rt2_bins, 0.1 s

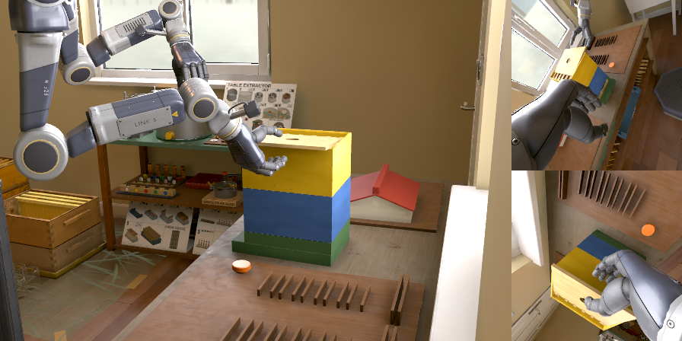R 532 -119 287, 83 55 -9, 3 -21 -98, 40, tips 15 19 124, 21 74 126, 4 74 125, -13 75 121, -27 77 109. L 401 314 349, 0 -1 -100, -23 97 -1, 33, tips 15 -23 125, 21 -71 125, 4 -71 125, -12 -71 121, -27 -73 109. Base. Camera 159 -1316 605, 25 93 -28, 96 -26 -2

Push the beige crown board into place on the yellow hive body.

0 127 126 128 122 133 128 148 128 128 128 128 128 128 128 128 128 128 128 128 128 128 128 128 128 128 128 128 128 168 128 128 128 128 128 128 128 128 128 128 128 128 128 128 128 128 128 128
